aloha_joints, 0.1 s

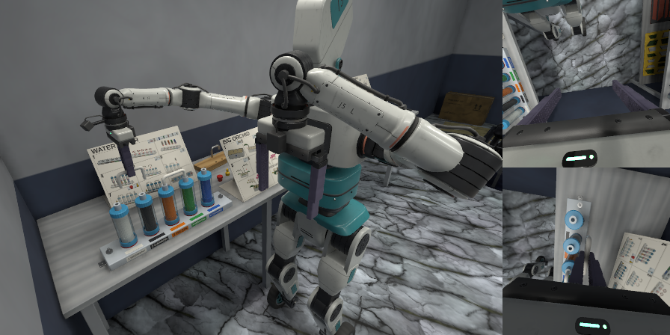R joints 104 47 -93 59 -86 102 12, 562 -410 1072, 0 0 -100, 1 -100 0, 11. L joints 111 37 -74 98 113 -114 68, 408 170 1185, 0 0 -100, 0 100 0, 128. Torso joints 391. Base. Camera 770 476 1516, -57 -66 -48, -75 66 -2
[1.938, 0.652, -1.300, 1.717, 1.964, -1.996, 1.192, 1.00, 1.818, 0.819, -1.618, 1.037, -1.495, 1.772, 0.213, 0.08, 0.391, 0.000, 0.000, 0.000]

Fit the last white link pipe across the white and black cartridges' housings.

[1.940, 0.654, -1.298, 1.723, 1.968, -1.996, 1.197, 1.00, 1.820, 0.826, -1.617, 1.051, -1.495, 1.772, 0.221, 0.06, 0.391, 0.034, 0.000, 0.000]
